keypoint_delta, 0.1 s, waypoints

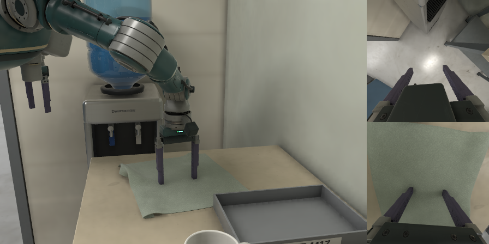R -16 395 806, 0 100 0, -95 0 -32, 78. L -483 294 1126, 0 100 0, 81 0 -58, 80. Camera 409, 0 30 96, 100 0 0

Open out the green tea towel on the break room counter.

R523503509504500502495500500 L500500500
